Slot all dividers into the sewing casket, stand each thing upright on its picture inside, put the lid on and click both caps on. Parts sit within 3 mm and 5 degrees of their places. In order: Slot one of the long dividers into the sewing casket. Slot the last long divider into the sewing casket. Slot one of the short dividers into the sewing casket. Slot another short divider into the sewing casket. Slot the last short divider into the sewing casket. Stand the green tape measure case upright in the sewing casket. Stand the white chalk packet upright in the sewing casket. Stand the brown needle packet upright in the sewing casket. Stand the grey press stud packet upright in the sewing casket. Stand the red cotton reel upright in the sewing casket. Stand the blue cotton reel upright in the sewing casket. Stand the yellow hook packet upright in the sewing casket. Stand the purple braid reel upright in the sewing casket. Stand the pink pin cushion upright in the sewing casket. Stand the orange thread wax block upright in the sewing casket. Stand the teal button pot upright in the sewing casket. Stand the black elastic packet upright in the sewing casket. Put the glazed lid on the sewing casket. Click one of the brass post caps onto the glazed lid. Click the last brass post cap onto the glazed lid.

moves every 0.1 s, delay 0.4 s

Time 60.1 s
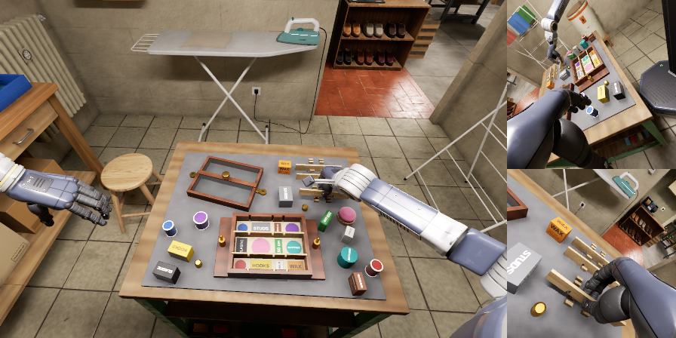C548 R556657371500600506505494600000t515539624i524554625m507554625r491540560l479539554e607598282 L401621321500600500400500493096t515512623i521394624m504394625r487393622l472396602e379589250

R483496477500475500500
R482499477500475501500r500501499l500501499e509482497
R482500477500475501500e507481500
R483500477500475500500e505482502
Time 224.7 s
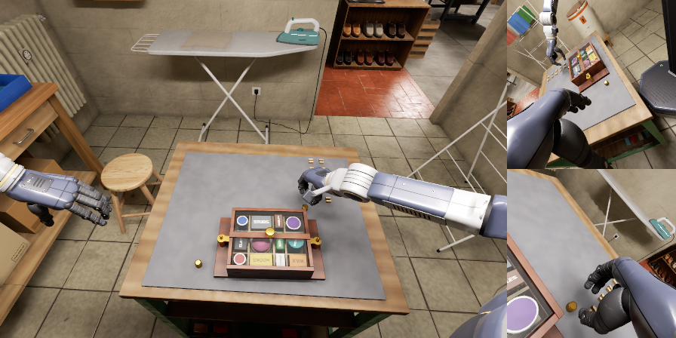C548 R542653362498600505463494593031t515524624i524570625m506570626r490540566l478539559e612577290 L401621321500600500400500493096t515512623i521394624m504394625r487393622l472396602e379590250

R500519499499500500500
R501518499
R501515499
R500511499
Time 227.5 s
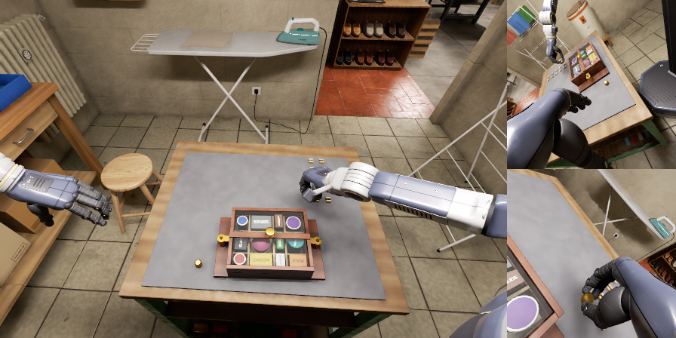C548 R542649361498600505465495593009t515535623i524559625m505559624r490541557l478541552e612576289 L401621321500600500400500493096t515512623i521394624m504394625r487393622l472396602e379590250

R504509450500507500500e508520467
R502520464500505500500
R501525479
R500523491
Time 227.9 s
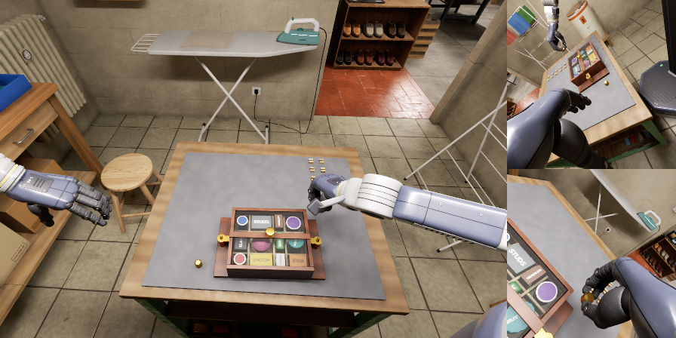C548 R544640342499600506475494597009t515535623i524559625m505559625r490542556l478542551e619573278 L401621321500600500400500493096t515512623i521394624m504394625r487393622l472396602e379590250

R500516497499500500500
hold
hold
hold
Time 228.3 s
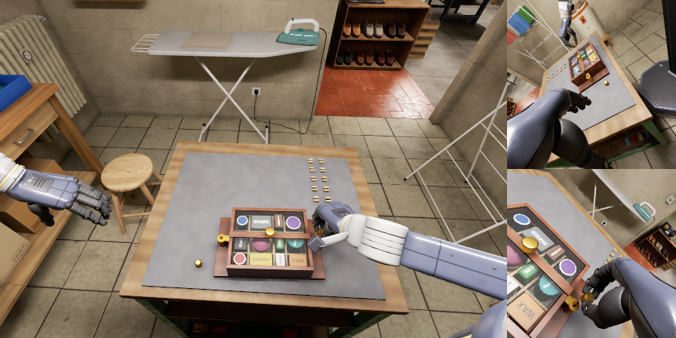C548 R545648329499600506481494598009t515535623i524559625m505559625r489542556l478542551e621583266 L401622321500600500400500493096t515512623i521394624m504394625r487393622l472396602e379590250

R500500499
R500502500
R500504500
R500505499
R500505499
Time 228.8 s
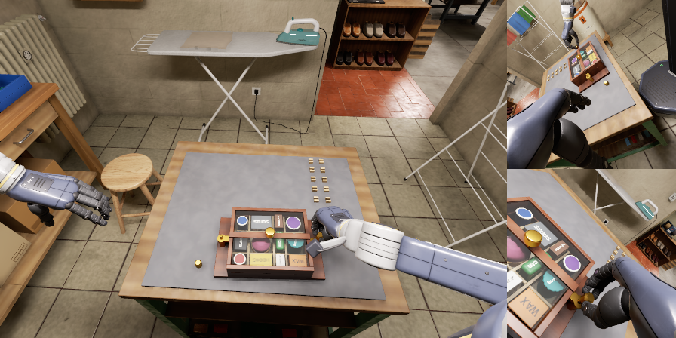C548 R545651328499600505481494598009t515535623i524559625m505559625r489542556l478542551e620586265 L401622321500600500400500493096t515512623i521394624m504394625r487393622l472396602e379590250

R501505499
R501505499
R501505499
R501505499
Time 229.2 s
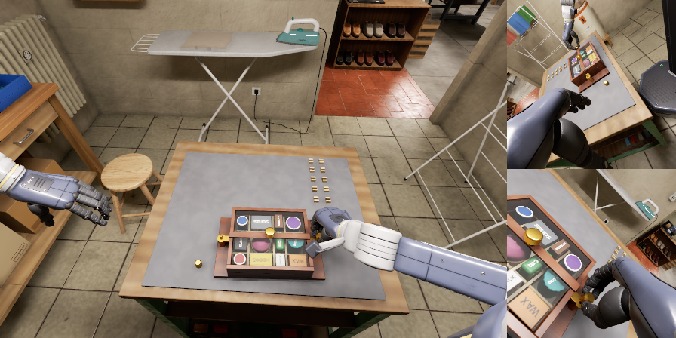C548 R544653328499600505481495598009t515535623i524559625m505559625r489542556l478542551e620587265 L401622321500600500400500493096t515512623i521394624m504394625r487393622l472396602e379590250

R501505499t502523490i497485494
R501504499
R501505499
R501506499
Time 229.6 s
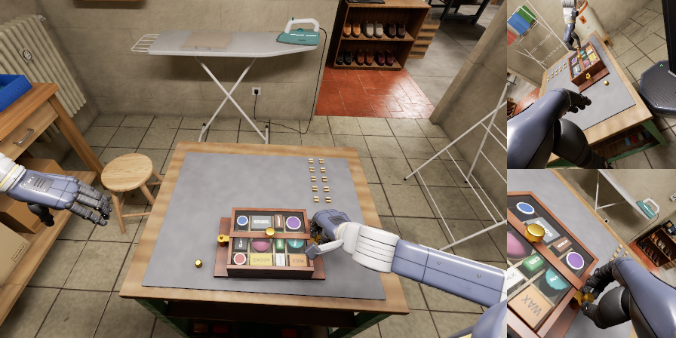C548 R544655329499600505481494598009t515535623i524559625m505559625r489542556l478542551e619589264 L401622321500600500400500493096t515512623i521394624m504394625r487393622l472396602e379590250

R501506499
hold
hold
R501501499
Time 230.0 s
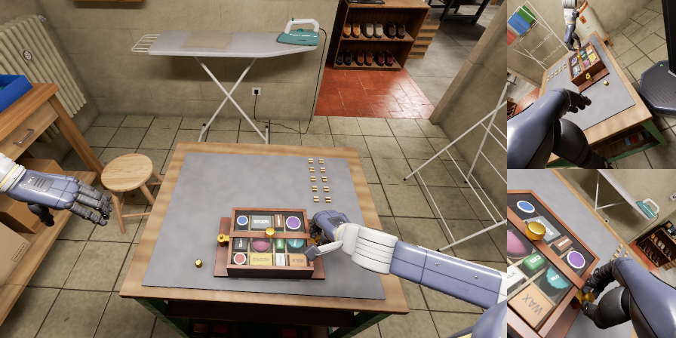C548 R544656329499600506481494598008t515536623i525558625m505560625r489542556l478542551e619589264 L401622321500600500400500493096t515512623i521394624m504394625r487393622l472396602e379590251

R501497499
hold
R501498499
hold
hold
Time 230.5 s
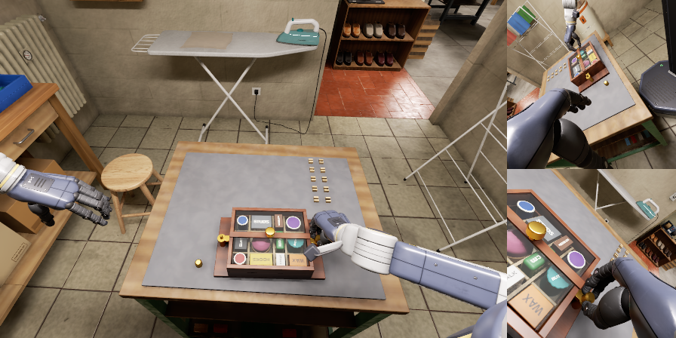C548 R544656329499600506481494598008t515536623i525558625m505560625r489542556l478542551e619589264 L401622321500600500400500493096t515512623i521394624m504394625r487393622l472396602e379590251

hold
Rt501518494i497490496m500491497
R501499499t500506498i499496499m500497499
Rt500499500i500501500m500501500
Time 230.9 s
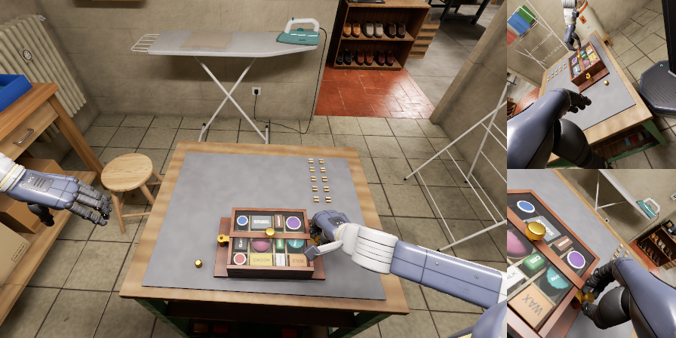C548 R544656328499600505481495598008t515535623i525558625m505560625r489542556l478542551e619589264 L401622321500600500400500493096t515512623i521394624m504394625r487393622l472396602e379590250

Rt500498500i500502500m500502500
Rt500497500i500503500m500503500
Rt500496500i500503500m500504500
Rt500493501i500507500m500507500r500500503l501499504
Ri499506500m501505500r500499504l500499503
Rr500498507l501498506
Rr500499504l500500503
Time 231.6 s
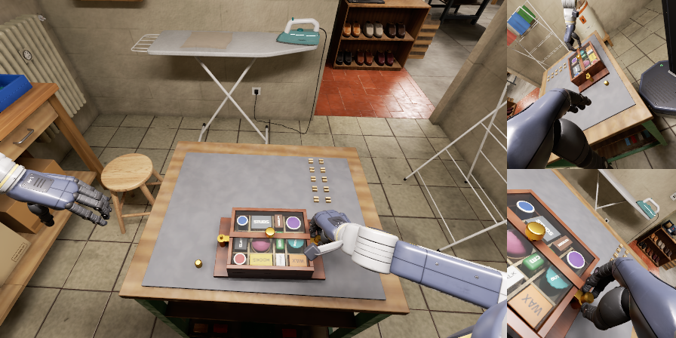C548 R544656329499600505481494598014t515533623i525562625m505562625r489542556l478542551e619589264 L401622321500600500400500493096t515512623i521394624m504394625r487393622l472396602e379590250

R500492499r500501503l500500503e501494505
R500482499r500500502l500500502e502488508
R495473498r500499503e502487511
R488469497e500489516
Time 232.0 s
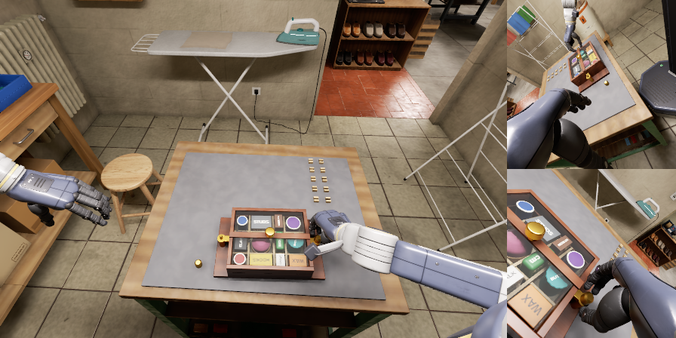C548 R544656329499600505481495598027t515526624i524568625m506568625r490541562l478540556e619589264 L401622321500600500400500493096t515512623i521394624m504394625r487393622l472396602e379590250

R473475495500498499500l501500501
R456487493500497499500t501498500i500501500m500502500
R446495492500496500500e465527548
R443498491500496500500l500499501e457526549
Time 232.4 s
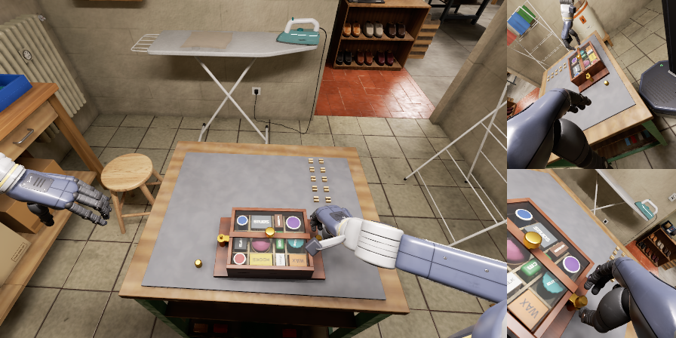C548 R543648328499600505481494598028t514526624i524568625m506568625r490541565l478540558e620585266 L401621321500600500400500493096t515512623i521394624m504394625r487393622l472396602e379590250

R442500491500497500500e450525545
R442500491500497500500e445522540
R443500490500496500500e443518534
R443500490500496500500e442514528
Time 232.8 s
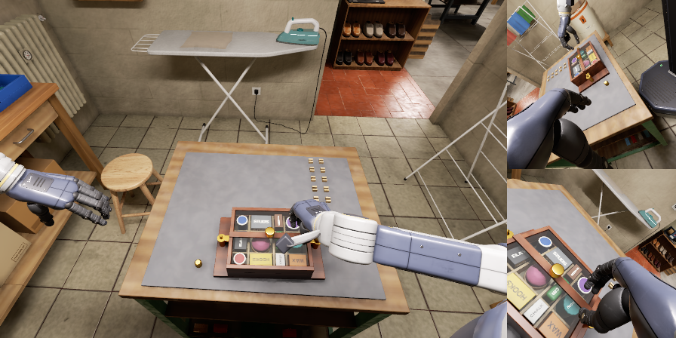C548 R526641326499600505477495597030t515524624i524569625m506570625r490540566l479540559e611590283 L401621321500600500400500493096t515512623i521394624m504394625r487393622l472396602e379590250

R442500491500496500500e441509523
R442500491501496501500e441504518
R445502490501496501500e446501513
R450505491500496501500e451500508
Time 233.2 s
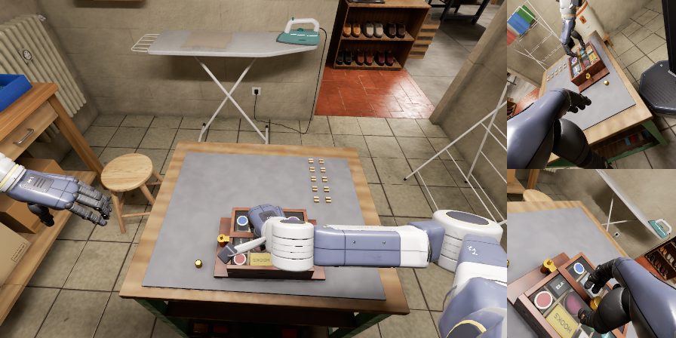C548 R500641322499600505472495596031t515524624i524569625m506570625r490540566l478539560e587600301 L401622321500600500400500493096t515512623i521394624m504394625r487393622l472396602e379590250

R463513494500497501500e465501502
R477522496501498501500
R490524497
R498520499
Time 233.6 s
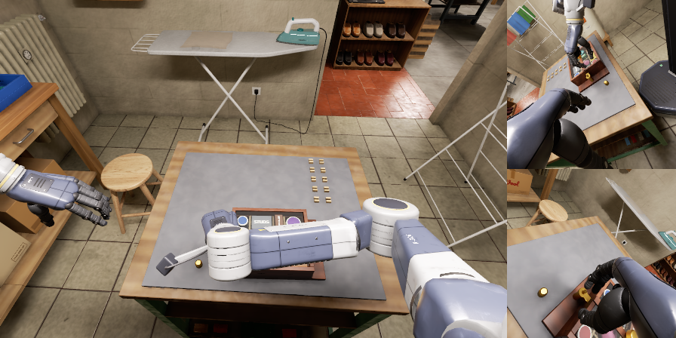C548 R472642317499600504466496594031t515524624i524569625m506570625r490540566l478539560e555603309 L401622321500600500400500493096t515512623i521394624m504394625r487393622l472396602e380590250

R501511499
R501504499
hold
hold
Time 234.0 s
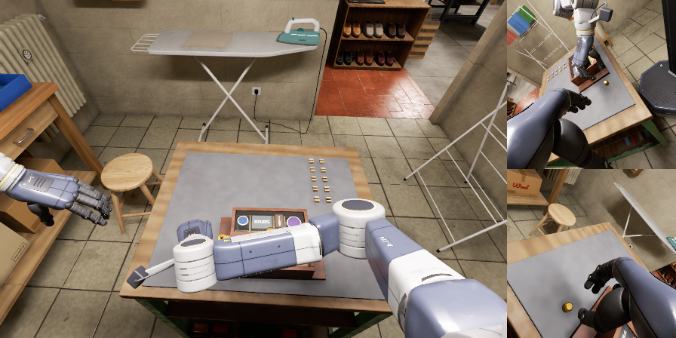C548 R463650316499600505464495593031t515524624i524569625m506570625r490540566l478539560e550605308 L401622321500600500400500493096t515512623i521394624m504394625r487393622l472396602e380590250

R501505499
R501512499
R501516499
R502518499e502503497
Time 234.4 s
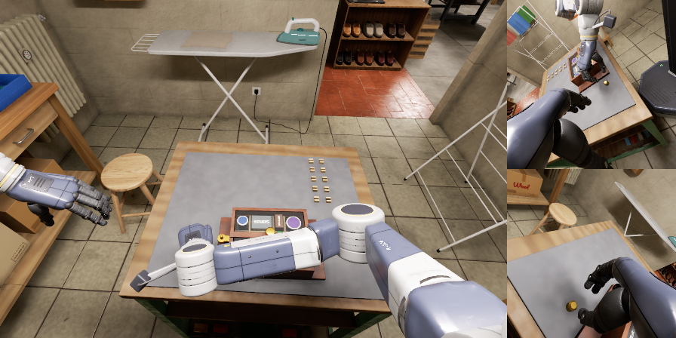C548 R462654316499600505464495593031t515524624i524569625m506570625r490540566l478539560e550606307 L401622321500600500400500493096t515512623i521394624m504394625r487393622l472396602e380590250

R501518499e502503498
R501517500e501504497
R501514499
R501510499
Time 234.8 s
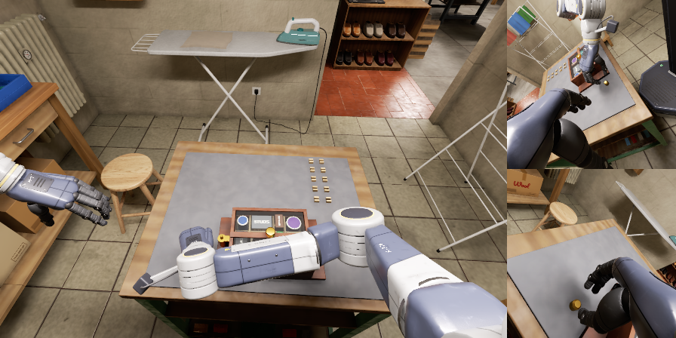C548 R462658316499600505464495593031t515524624i524569625m506570625r490540566l478539560e550608306 L401622321500600500400500493096t515512623i521394624m504394625r487393622l472396602e380590250

R501505499
hold
hold
Rt500509500i500491500m500492500
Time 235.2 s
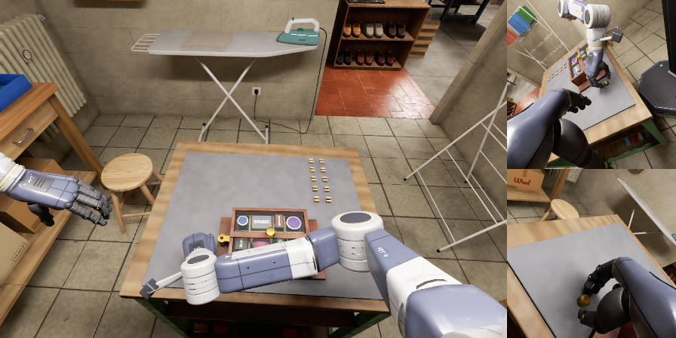C548 R462666316499600505464495593031t515524624i524569625m506570625r490540566l478539560e551610304 L401622321500600500400500493096t515512623i521394624m504394625r487393622l472396602e380590250

Rt500513500i500488500m500488500
Rt500509500i499492500m500491500
Rt500508498i499496499m500496499r500500499l501500499
Rt501516494i498493497m500494496r500500497l501500497
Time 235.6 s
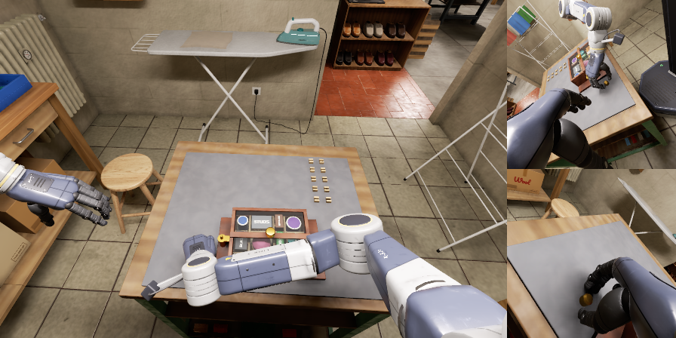C548 R462667316499600505464495593031t515524624i524569625m506570625r490540566l478539560e551610304 L401622321500600500400500493096t515512623i521394624m504394625r487393622l472396602e380590250

Rt503526489i498488495m499490494
Ri498487495m499489494r500500497l501500497
Rt503524490i497486495m499487495r500500497l501501497
Rt502523490
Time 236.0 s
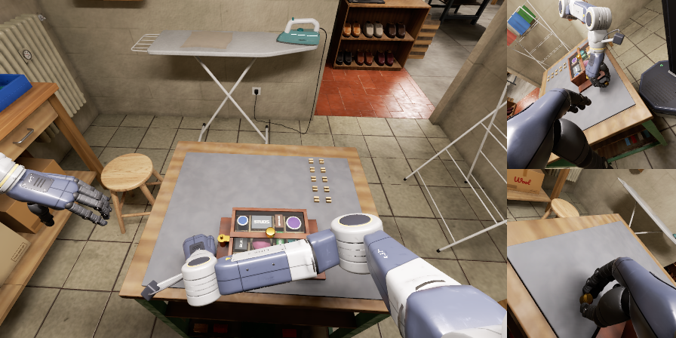C548 R462667316499600505464495593012t515534624i524560625m506561625r490540565l479539559e551610304 L401622321500600500400500493096t515512623i521394624m504394625r487393622l472396602e380590250

Rm500487494r500500497l500500498
Rt501516494i499490496m501491496r500501497l500500498
R501495499l500500498
R501486499r500501498l500501498
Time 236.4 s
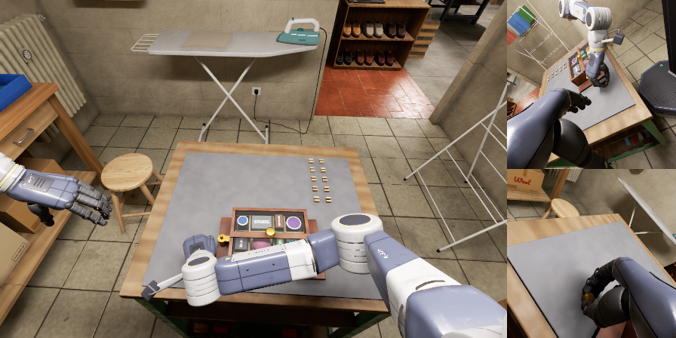C548 R462667316499600505464495593009t516536623i523560625m505561625r490540561l479540555e551610304 L401622321500600500400500493096t515512623i521394624m504394625r487393622l472396602e380590250

R502475499i498492497r500501498
R502466499e500489509
R503458501500501500500e499485512
R507451505500504500500r500501499l500501499e498484512
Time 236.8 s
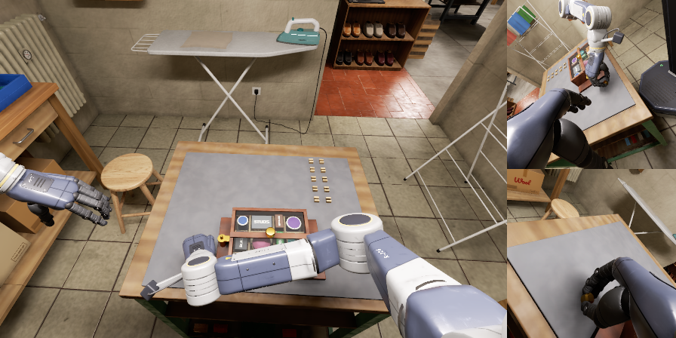C548 R462666316498600505464495593010t515535624i524559625m506561625r490541558l479540553e551610304 L401622321500600500400500493096t515512623i521394624m504394625r487393622l472396602e380590250

R518458513500508500500t501518493i498491497e507488509
R531476525500510500500t502521492i498490496m499489495r500501499e522493505
R535497528500509500500t502523491i497488496m499488495r499501499e529500499
R528515521500507500500t502524490m499487494e525506494
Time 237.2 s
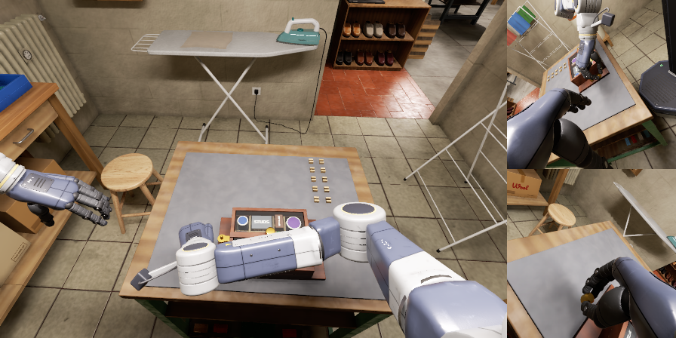C548 R463650317498600505465495593010t515535624i524559625m507561625r490541557l478540552e551606307 L401622321500600500400500493096t515512623i521394624m504394625r487393622l472396602e380590250

R517522511500504500500e515508492
R507521504500502500500i498487495e507507493
R502515500e503504496
hold
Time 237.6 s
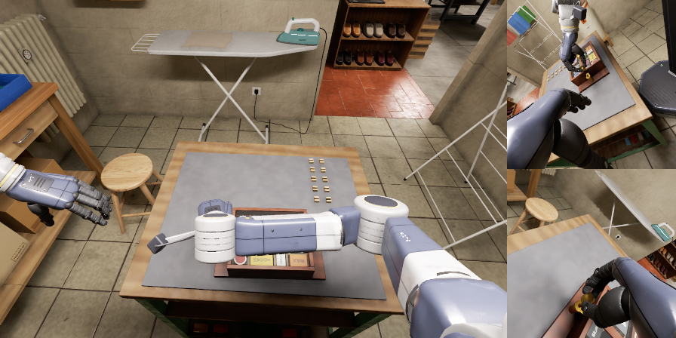C548 R475642327499600505478495597009t515536623i524559625m506561625r490543556l478541551e559602309 L401621321500600500400500493096t515512623i521394624m504394625r487393622l472396602e380590250

R501501499
hold
hold
R501500499
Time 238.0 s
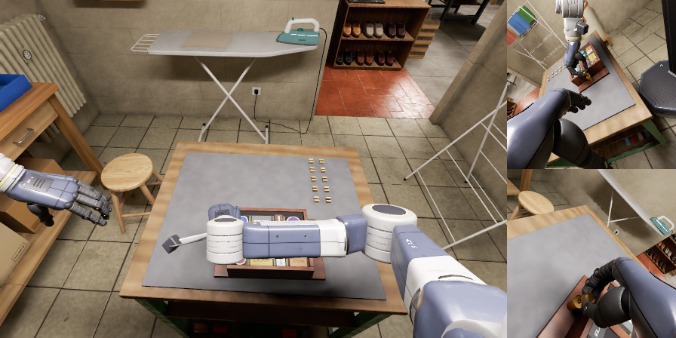C548 R478650329499600505480495598009t515536623i525558625m506561625r489543556l478541551e563606307 L401622321500600500400500493096t515512623i521394624m504394625r487393622l472396602e380590250

R501501499
R501503499
R501504499
R501505499
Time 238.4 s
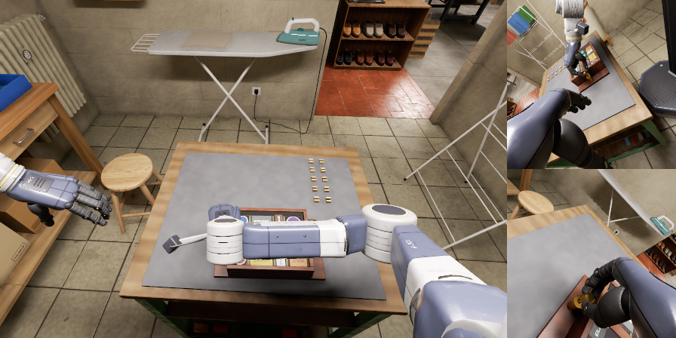C548 R478651329499600505481495598009t515536623i525558625m506561625r489543556l478541551e563606306 L401622321500600500400500493096t515512623i521394624m504394625r487393622l472396602e380590250

R501505499
R501505499
R501505499
R501505499
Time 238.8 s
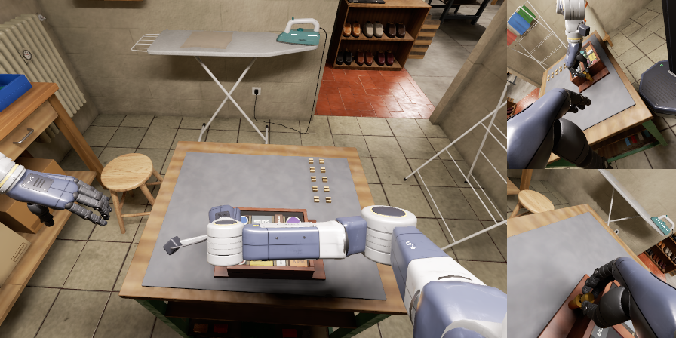C548 R478652329499600505481495598009t515536623i525558625m506561625r489543556l478541551e563606306 L401622321500600500400500493096t515512623i521394624m504394625r487393622l472396602e380590250

R501504499
R501504499
R501505499
R502505499
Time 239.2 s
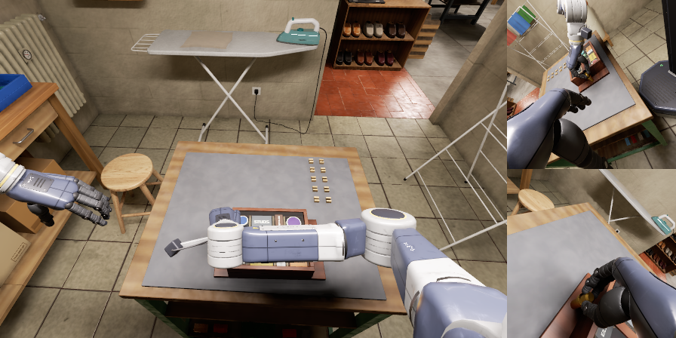C548 R478655329499600505481495598009t515536623i525558625m506561625r489543556l478541551e563607305 L401622321500600500400500493096t515512623i521394624m504394625r487393622l472396602e380590250

R502505499
hold
hold
R502501498
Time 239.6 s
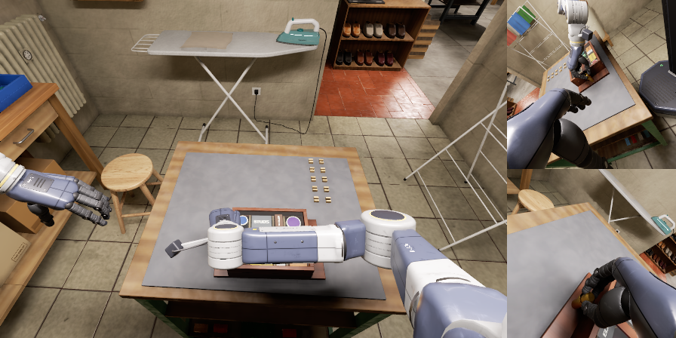C548 R478656330498600505481494598008t515536623i525558625m506561625r489543556l478541551e563608305 L401622321500600500400500493096t515512623i521394624m504394625r487393622l472396602e379590250

R502498498
R501497499
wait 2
R502499499t501512496i498494498m500493497
Rt500499500i500499500m500499500
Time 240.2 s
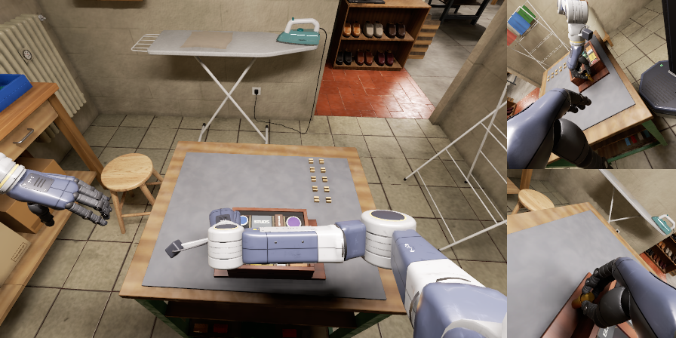C548 R478656329499600505481495598008t515536623i525558625m506561625r489543556l478541551e563608305 L401622321500600500400500493096t515512623i521394624m504394625r487393622l472396602e380590250

Rt500498500i500501500m500501500
Rt500498500i500502500m500503500
Rt500497500i500503500m500504500
Rt500493500i500507500m500507500r500499502l500499501
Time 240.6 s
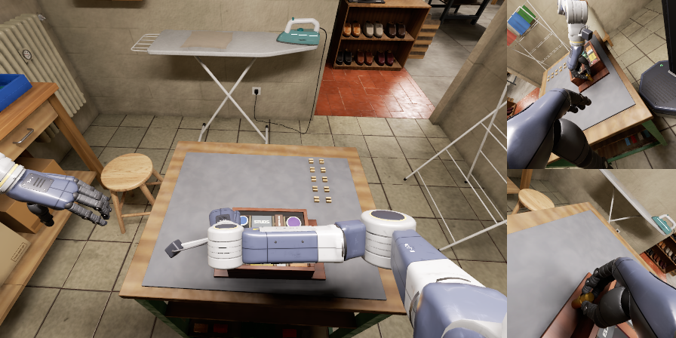C548 R478655329499600505481495598009t515535624i525559625m506561625r489543556l478541551e563608305 L401621321500600500400500493096t515512623i521394624m504394625r487393622l472396602e380590250

Ri500508500m500505500r501497503l501497503
R501493499i498506500m500502500r500498506l501498505
R500483499t500498501i498502500r500499504e498493506
R502472499r500500503e498489509
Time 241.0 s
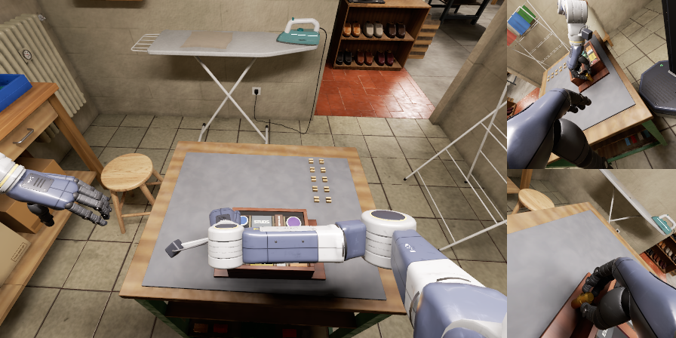C548 R478655329499600505481495598017t515532624i526562625m506565625r489543556l478541551e563608305 L401622321500600500400500493096t515512623i521394624m504394625r487393622l472396602e380590250

R506463499r500500502l500501503e501487510
R519462500r500500502e513488506
R537467502t500499500m500501500r500500502l500500502e531490499
R551475503t500491500i500508500m500509500r500500502l500500501e546492490
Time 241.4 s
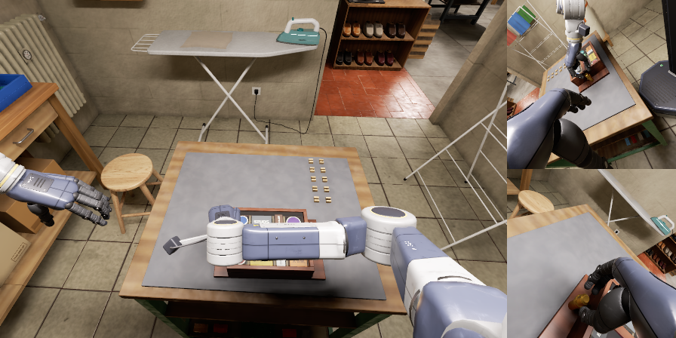C548 R478648329499600505481495598028t515526624i524569625m506568625r490540562l478539556e563605307 L401622321500600500400500493096t515512623i521394624m504394625r487393622l472396602e380590250

R558483503t500484500i500516500m500516500r500500502e554494480
R561487503r500500502l501500501e557493472
R561488503e556491465
R558488502e551489461
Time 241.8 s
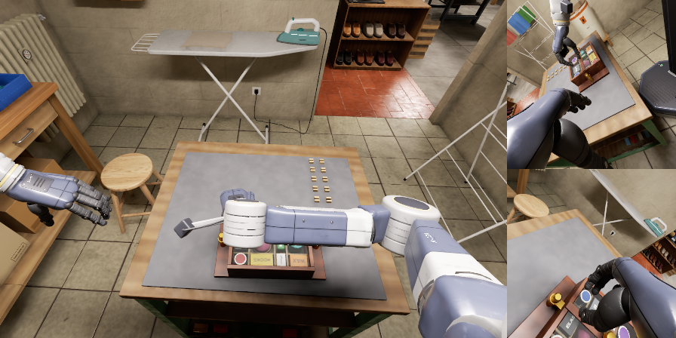C548 R490635330498600505481495598028t515525625i524569625m506569625r490540564l478540558e571601308 L401622321500600500400500493096t515512623i521394624m504394625r487393622l472396602e380590250

R555489502e545487458
R549491503e537487459
R541492503e527488464
R531493501e518491472
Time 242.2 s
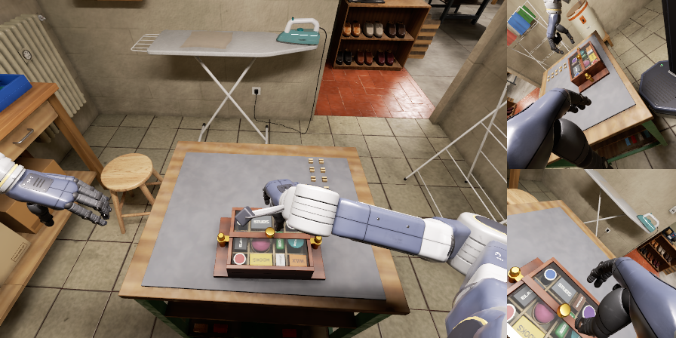C548 R516629332498600505480495598059t515510625i524584625m506584625r490540566l479539559e595598296 L401621321500600500400500493096t515512623i521394624m504394625r487393622l472396602e379590250

R522495501e512493480
R513497501
R506499500
hold
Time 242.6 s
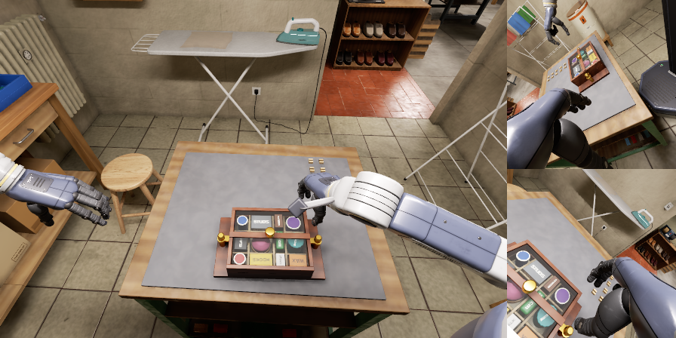C548 R536625334498600505480495598059t515510625i524584625m506584625r490540566l479539559e612593278 L401621321500600500400500493096t515512623i521394624m504394625r487393622l472396602e379590250

hold
hold
hold
hold
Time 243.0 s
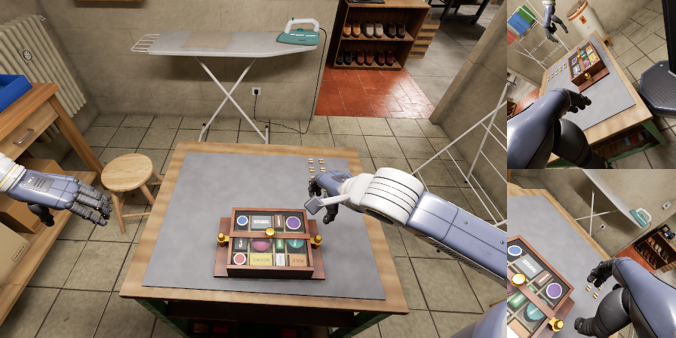C548 R540624334499600505480495598059t515510625i524584625m506584625r490540566l479539559e616591271 L401622321500600500400500493096t515512623i521394624m504394625r487393622l472396602e379590250

hold
hold
hold
hold
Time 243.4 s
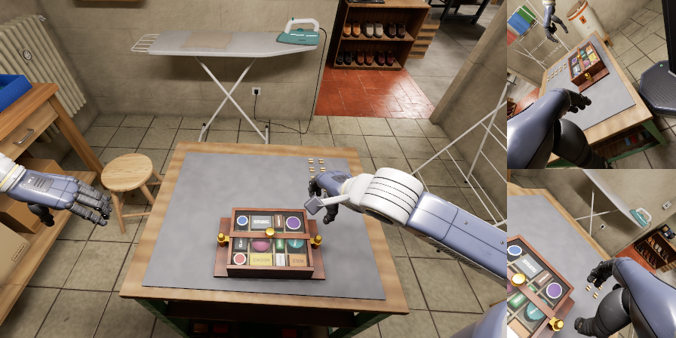C548 R540624334499600505480495598059t515510625i524584625m506584625r490540566l479539559e616591271 L401622321500600500400500493096t515512623i521394624m504394625r487393622l472396602e379590250

hold
hold
hold
hold
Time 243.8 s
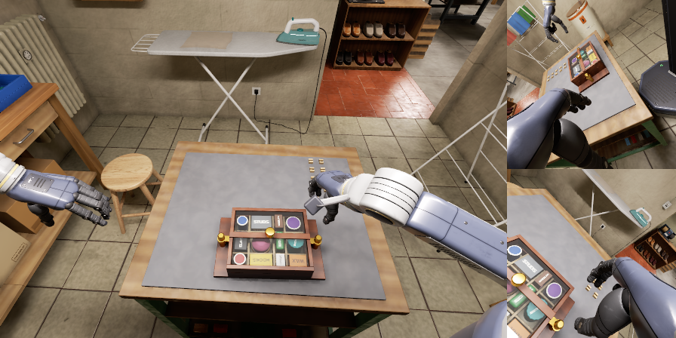C548 R540624334499600505481495598059t515510625i524584625m506584625r490540566l479539559e616591271 L401622321500600500400500493096t515512623i521394624m504394625r487393622l472396602e379590250

done
